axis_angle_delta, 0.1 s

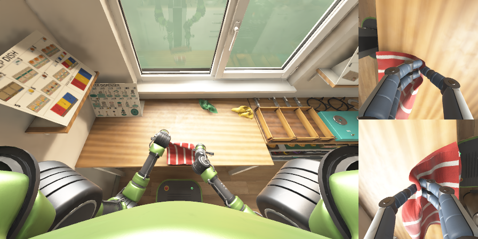R 364 -135 868, 32 -5 -95, -93 16 -32, 0, tips 0 -10 146, 12 8 148, -12 7 147. L 413 97 877, -2 0 -100, 99 10 -2, 0, tips 0 11 145, 12 -1 145, -12 0 146. Base. Head 0 58. Camera 100 0 1708, 53 0 -85, 0 -100 0

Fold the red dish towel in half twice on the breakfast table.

right position: 2.6 0.0 0.2; rotation: -0.09 -0.97 0.25 6.2; thumb: 0.0 3.1 -2.0; index: 0.0 -2.8 -1.5; middle: 0.0 -2.6 -1.4
left position: 3.1 -0.1 -0.6; rotation: 0.28 -0.95 0.10 0.1; thumb: 0.0 -2.7 -1.6; index: 0.0 2.0 -1.2; middle: 0.0 2.3 -1.3
base: 0.0 0.0 0.0
